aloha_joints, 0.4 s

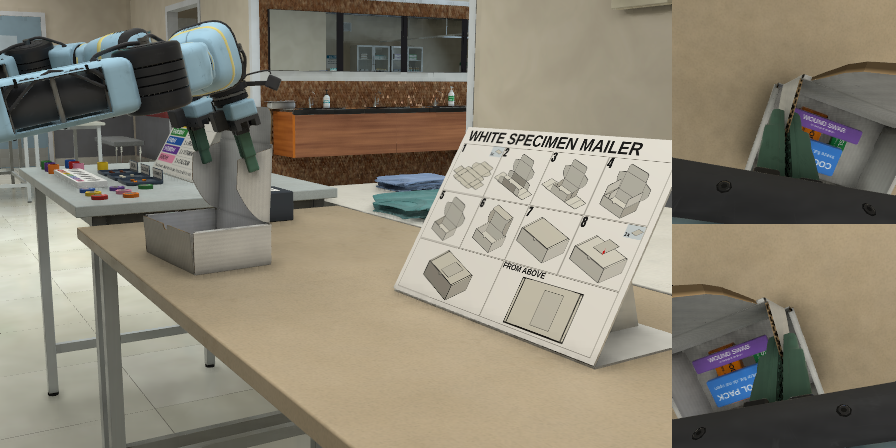R joints 133 13 -90 65 85 -90 60, 663 -79 190, 28 -5 -96, -14 -99 1, 2. L joints 140 20 -101 71 -86 83 58, 662 130 190, 28 4 -96, 13 -99 -1, 2. Torso joints 344. Base. Camera 3 -1356 331, 54 82 -17, 83 -55 0
[2.446, 0.342, -1.771, 1.237, -1.501, 1.441, 1.012, 0.02, 2.328, 0.220, -1.563, 1.140, 1.477, -1.568, 1.050, 0.02, 0.344, 0.000, 0.000, 0.000]

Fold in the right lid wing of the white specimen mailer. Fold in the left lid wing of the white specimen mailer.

[2.465, 0.399, -1.792, 1.395, -1.584, 1.378, 1.134, 0.02, 2.327, 0.288, -1.576, 1.315, 1.405, -1.518, 1.164, 0.00, 0.344, 0.000, 0.000, 0.000]
